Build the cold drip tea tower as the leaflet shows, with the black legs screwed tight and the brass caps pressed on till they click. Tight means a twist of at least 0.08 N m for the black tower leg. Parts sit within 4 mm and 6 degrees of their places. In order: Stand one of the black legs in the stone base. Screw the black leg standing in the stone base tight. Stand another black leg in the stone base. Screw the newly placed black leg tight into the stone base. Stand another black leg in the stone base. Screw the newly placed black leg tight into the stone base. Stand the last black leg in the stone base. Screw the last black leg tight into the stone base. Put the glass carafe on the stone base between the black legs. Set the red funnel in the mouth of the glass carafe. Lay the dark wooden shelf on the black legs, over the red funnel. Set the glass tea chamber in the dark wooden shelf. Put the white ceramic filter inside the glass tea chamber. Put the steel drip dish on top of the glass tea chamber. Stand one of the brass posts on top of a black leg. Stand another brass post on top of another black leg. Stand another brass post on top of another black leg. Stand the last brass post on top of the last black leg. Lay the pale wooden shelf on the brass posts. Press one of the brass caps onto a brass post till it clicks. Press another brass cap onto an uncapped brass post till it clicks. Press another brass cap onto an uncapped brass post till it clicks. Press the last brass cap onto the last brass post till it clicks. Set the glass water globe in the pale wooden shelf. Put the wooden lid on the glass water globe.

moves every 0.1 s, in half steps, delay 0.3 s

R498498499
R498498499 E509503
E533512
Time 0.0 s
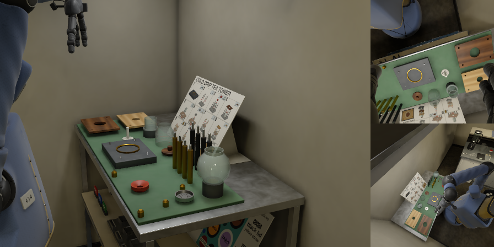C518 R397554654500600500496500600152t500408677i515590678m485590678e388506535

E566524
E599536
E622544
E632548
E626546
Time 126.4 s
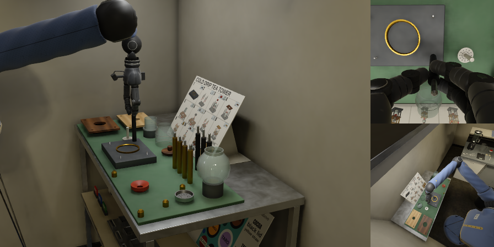C518 R450619655500600500469500595004t500484676i515506676m485514678e452522548

Rt500504498
Rt500505498i500501501m500491496
Ri500500501m500490496
R498498502500510500500
R498498502500532500500t500506498
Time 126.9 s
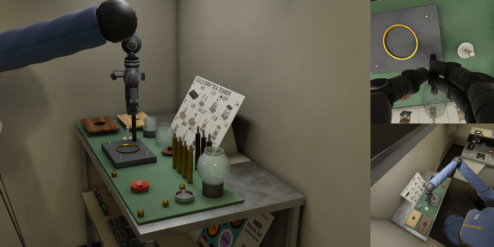C518 R450619655499600500479500598003t500484676i515506676m485514678e452522548

R498498500500552500500t500505499i500502501
R498498500498560500500t500504499i500503501m500491497
R498498502498562500500t500504498i500503501m500490496
R498498502500562500500t500505498i500502501m500489496
R498498502500562500500i500504502
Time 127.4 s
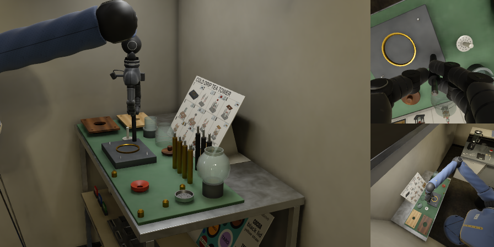C518 R449619655499600500512500599002t500485676i515504676m485514678e452522548

R498498502500562500500
R498496502500560500500
R498496502500552500500i500506502
R500498500498530500500
Rm500488495
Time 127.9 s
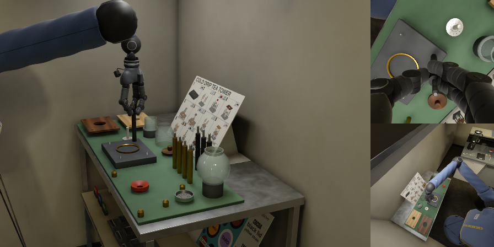C518 R449619655499600500564500577001t500485676i515502675m485514679e452523548

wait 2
R498498502t500503499i500504502m500493498
Rt500501500i500501500m500499500
Rt500499500m500501500
Rt500497500i500503500m500503500
Rt500496500i500505501m500504500
Ri500505501
Rt500499500i500505501
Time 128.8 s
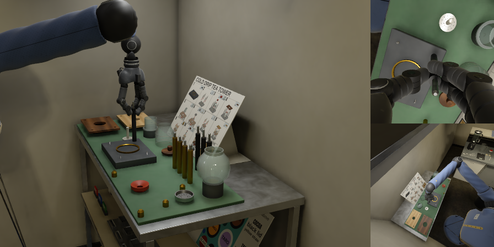C518 R449619655499600500573501568002t500484676i515502675m485515679e452522549

Rt500502500i500505501
Ri500505501
Ri500505501
hold
hold
hold
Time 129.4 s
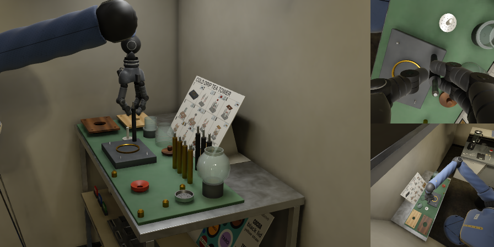C518 R449619655499600500573501568007t500483676i515506675m485519679e452522549

Ri500502501
R498498500i500501501
hold
Ri500500501
Ri500499501
Ri500499500
Ri500498500
Ri500498499
Re498494500
R498496500i500498499
Ri500497499e496488499
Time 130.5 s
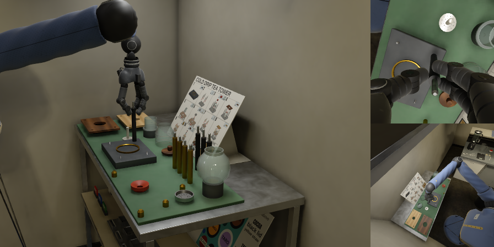C518 R449619655499600500573501568008t500483676i515509676m485519679e452522548

hold
Ri500497498
Ri500496498
hold
R498498500500490500500i500496498
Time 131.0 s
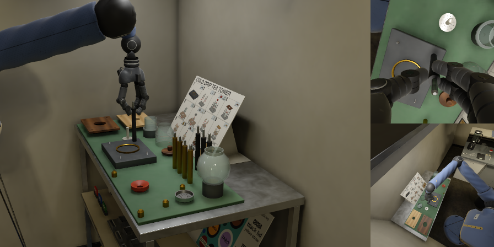C518 R449619655499600500573501568008t500483676i515508676m485519679e451520549

R498496500500466500500
R498496502500446500500
R500498502500438500500i500495498
R500498502500438500500t500500499i500496498
R500498502500438500500
R500498502500438500500
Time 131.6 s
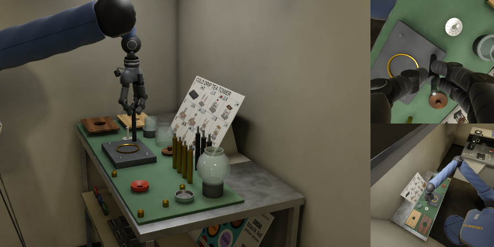C518 R449619655499600500546501589008t500483676i515506675m485519679e451519549

R500498502500438498500
R498498502500438498500i500499499
R498498502500440500500i500499500
R500498502500440500500t500503499
R500496502500440500500i500500501
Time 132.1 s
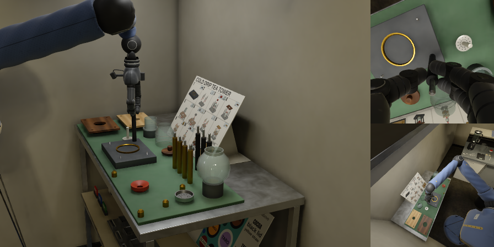C518 R449619656500600500489500599008t500481676i515505674m485519679e450517549

R498496502500438500500
R497498504500438500500
R497498504500438500500t500504499i500499499
R497498504500440500500
R496498501500440500500t500505499
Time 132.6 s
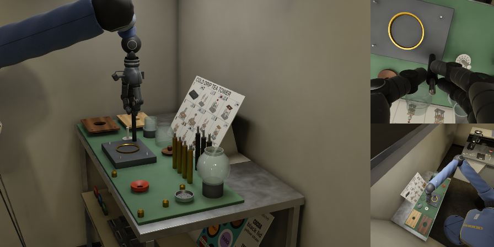C518 R449619655500600500437500578009t500481676i515506676m485519679e449514550

R496496501500438500500
R495496503502438500500t500505499
R495498505502438500500
R495498505500438500500
R498498502500518500500t500506498
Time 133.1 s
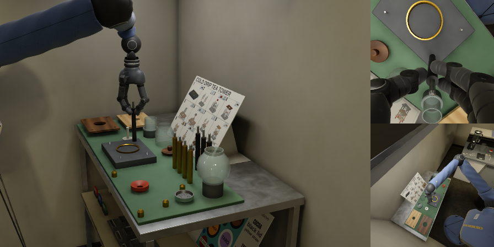C518 R449619655500600500405500530009t500481676i515506675m485519679e449512549

R496498501500546500500
R496498499t500506497i500499500
Rt500506498i500500501
hold
R493496503500508500500t500506498e496488501
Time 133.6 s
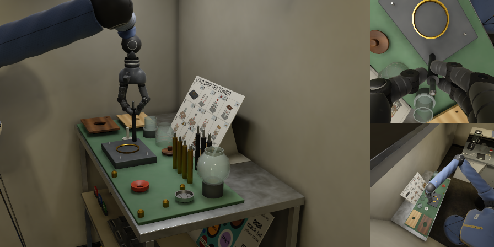C518 R450619655500600500404500527008t500482676i515506675m485519679e449513549

R495498503500522500500e487466506
R493498503500534500500i500500499e482454507
R493496503500538500500e480452509
R495496503500540500500e480454510
R495496503500540500500e487474506
R493496503500534500500t500505497e498496500
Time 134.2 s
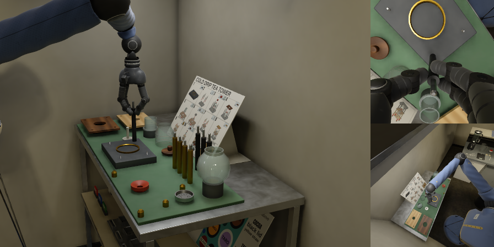C518 R450619655500600500410500543007t500483676i515506675m485519679e445503551

R495496503500520500500e503506496
R495498503i500501501e502504498
Rt500504498
hold
Rt500498501i500501503m500493499
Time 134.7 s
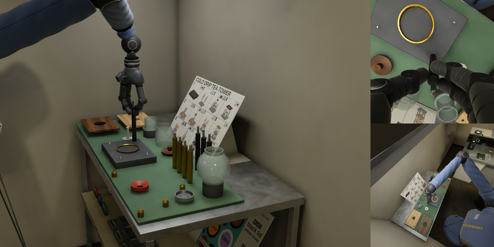C518 R450619655500600500424500565006t500484675i515506675m485519679e443500551

R495496503t500497501
R496496501t500497501i500500502
Ri500501500m500499499
Rt500503499i500499499m500498499
Rt500504499i500498499m500497499
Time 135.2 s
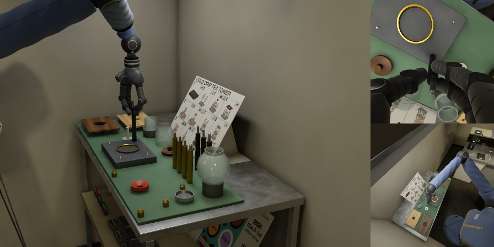C518 R449619655500600500424500565008t500480676i515508678m485514678e443500552

Ri500499499
Ri500498499m500497499
Rt500503499i500498499
Rm500496498
Rt500504499
hold
hold
Ri500498500
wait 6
R498498502500512500500
R498498502500540500500
R496498501500564500500
R496498501500574500500t500505498i500499499m500495498
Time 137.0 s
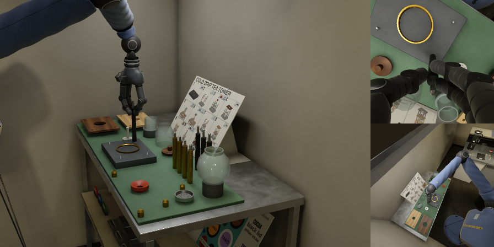C518 R449619655500600500426500568005t500482676i515506677m485514678e443500551

R495498503500574500500i500499499m500493498
R496498501500574500500t500506498i500499499
R495498503500576500500m500492498
R496498501498576500500
R495498503498574500500i500501501m500491497
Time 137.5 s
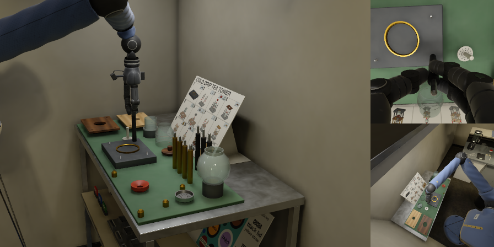C518 R449619655500600500483500599003t500483676i515503676m485514678e446507549

R495498503500574500500
R497498504500574500500
R498498502500574500500
R497498504500562500500
R498498502498534500500t500506498m500490496
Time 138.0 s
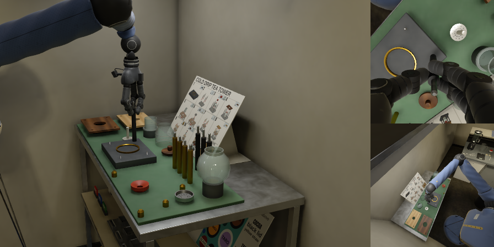C518 R449619655499600500551500586002t500484676i515503676m485515679e449513549

R498498502498510500500t500503499i500504502m500491497
R498498502500502500500t500503499
Rt500504499i500503502
Rt500505498m500490496
Rt500503499i500501501m500494498
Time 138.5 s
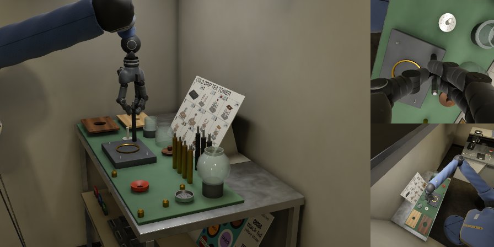C518 R449619656499600500574501567001t500484676i515502676m485515679e450515549

Rt500501500i500501500m500499500
Rt500499500m500501500
Rt500497500i500503500m500503500
Rt500496500i500505500m500504500
hold
Rt500499500i500505501
Rt500502499i500505501
hold
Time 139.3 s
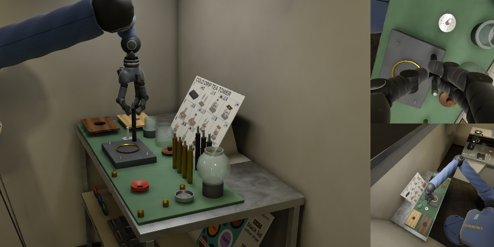C518 R449619656499600500574501568008t500480676i515504675m485519679e450516549

Rt500502500i500504501
hold
hold
hold
Ri500500501
hold
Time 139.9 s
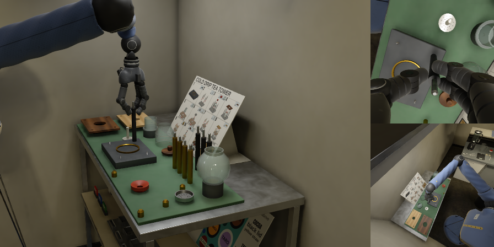C518 R449619656499600500574500567009t500482676i515508677m485519679e450516549

hold
Ri500499500
Ri500498500
hold
Ri500498499
R498498502500492500500
R498498502500474500500
R498498500500458500500i500498499
R500498500500452500500i500498499
R500496502500450500500
R500496502500450498500i500498499
R500498502500452498500
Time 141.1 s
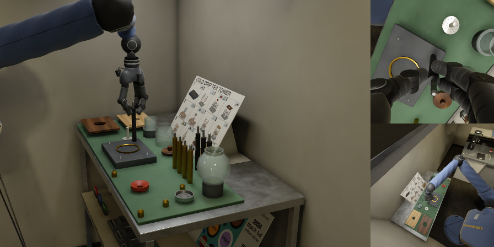C518 R449619655499600500557500582009t500482676i515508677m485519679e449515549

R500498502500452500500t500502499i500498499
R500498502500452500500
R498498502500450500500
R498496502500450500500t500503499
R500496502500452500500
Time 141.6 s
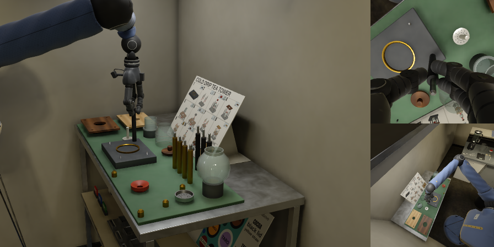C518 R450619656499600500514500599009t500482676i515507676m485519679e449513549

R498498502500460500500i500498499
R498498502500478498500
Rt500504498
hold
R497498504
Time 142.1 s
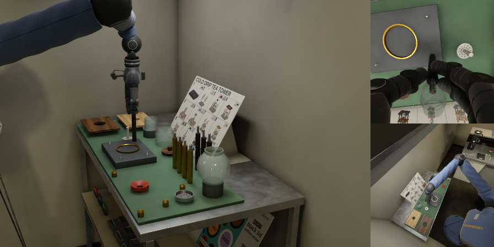C518 R449619655499600500473500596009t500482676i515506676m485519679e448511549

Rt500504499
Ri500499500
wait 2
Rt500499500i500500502m500493499
R498498502
Rt500499501m500493499
Rm500494500
Rt500501500m500498499
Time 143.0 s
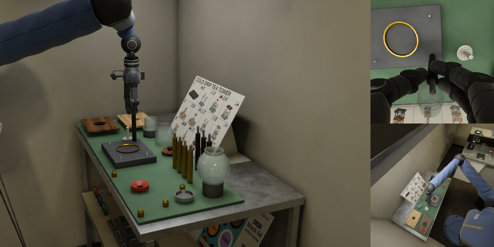C518 R449618655500600500471500596007t500481676i515506677m485515678e448511549

Rt500505498i500498499m500497498
Ri500497499m500497498
Rt500506498i500496499m500495498
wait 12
R498498502500504500500
R498498502500512500500
R498496502500518500500
